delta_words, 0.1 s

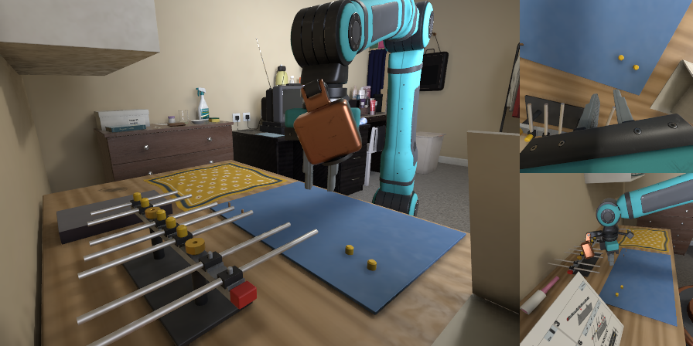R 97 144 441, -1 100 0, 94 1 -35, 26. Base. Camera 303, -1 27 96, 100 3 0

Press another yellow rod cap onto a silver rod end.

R right 59 down 21 away 17 ccw 7 tipright 1 B500500500
